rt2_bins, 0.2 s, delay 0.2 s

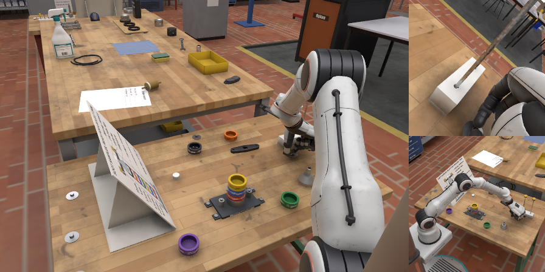R 684 -395 14, 0 0 -100, 26 -97 0, 0, tips 25 52 154, 26 79 156, 9 63 92, -14 59 82, -31 59 74. Base. Camera -100 295 725, 78 -30 -55, -34 -94 3

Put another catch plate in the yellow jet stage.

0 123 138 148 128 128 133 255 128 128 128 128 128 128 128 128 129 128 128 129 128 128 128 128 128 128
